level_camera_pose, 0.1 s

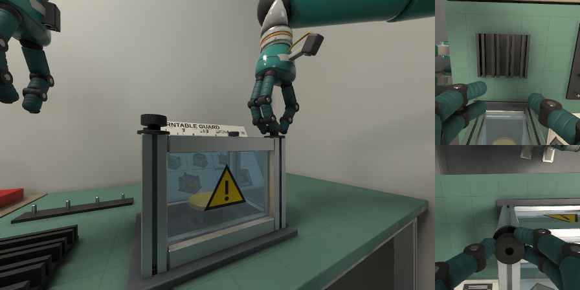R 117 -38 287, 0 100 -1, -88 0 -47, 20, tips 0 -19 145, 12 15 146, -12 21 146. L -267 -65 191, 0 100 0, -42 0 91, 43, tips 0 31 145, 12 -30 146, -12 -30 146. Base. Head -17 0. Camera 172, 0 0 100, 100 0 0
R529490322500600499412500453020t500500500i500500500m500500500 L433484298500600500458500591043t500500500i500500500m500500500 B500500500 E500500

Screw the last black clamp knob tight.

R529490322500600500411500455006t500524489i500487495m500476490 L433484298500600500458500591044t500501500i500501500m500501500 E501500
